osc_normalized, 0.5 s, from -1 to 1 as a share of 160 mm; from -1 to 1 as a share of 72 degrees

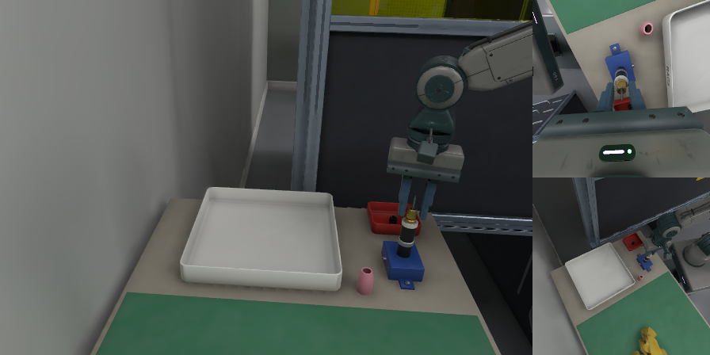R 432 -1 127, 1 0 -100, 99 10 1, 25. Camera 438 699 523, 32 -83 -46, -93 -37 2

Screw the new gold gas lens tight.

[0.001, 0.001, 0.002, -0.001, 0.000, -0.025, 1.00]
